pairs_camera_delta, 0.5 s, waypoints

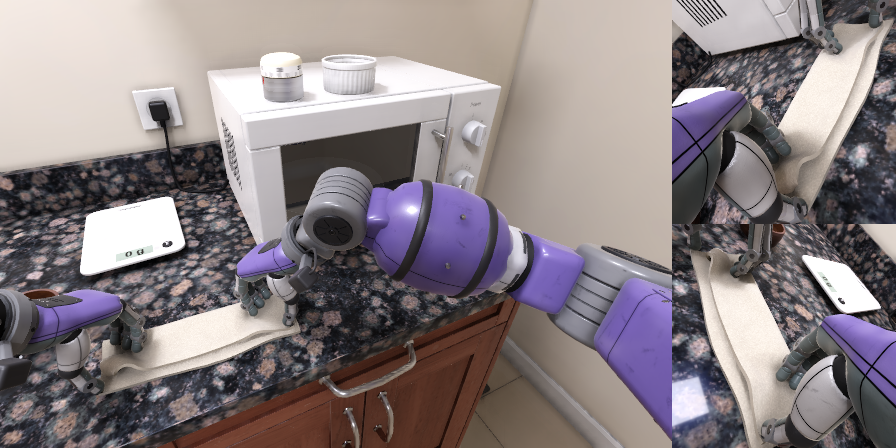R -96 128 510, 1 83 56, -91 -23 35, 40, tips 15 19 124, 21 74 125, 4 74 125, -12 73 121. L -279 175 441, 0 82 57, -26 55 -80, 44, tips 15 -17 124, 21 -77 125, 4 -76 126, -13 -77 122. Camera 414, 0 -83 -56

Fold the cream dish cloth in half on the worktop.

R: position x=+0 y=-1 z=-1 grip=-2 thumb thumb_x=+0 thumb_y=+6 thumb_z=-1 index index_x=+0 index_y=-1 index_z=-1 middle middle_x=+1 middle_y=+1 middle_z=-1 ring ring_x=+0 ring_y=-2 ring_z=+0 | L: position x=+0 y=-7 z=-4 grip=+1 thumb thumb_x=+0 thumb_y=+0 thumb_z=+0 index index_x=+0 index_y=+0 index_z=+0 middle middle_x=-1 middle_y=+0 middle_z=-1 ring ring_x=+0 ring_y=+0 ring_z=+0
